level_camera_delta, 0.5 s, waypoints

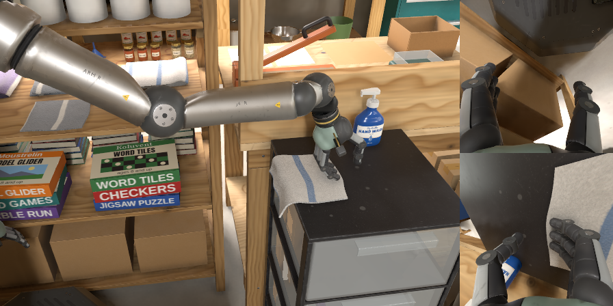R 277 660 877, 40 92 5, -91 40 -12, 44, tips 0 -32 145, 23 30 147, 0 30 147, -23 30 146. L -790 1134 1027, 5 100 8, -76 9 -64, 126, tips 0 75 145, 23 -74 147, 0 -74 147, -23 -74 147. Camera 1571, -1 58 82, 100 1 0

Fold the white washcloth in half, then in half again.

R521504503500500500501t500501500i500500500m500502501r500501500 L500500500499500500500
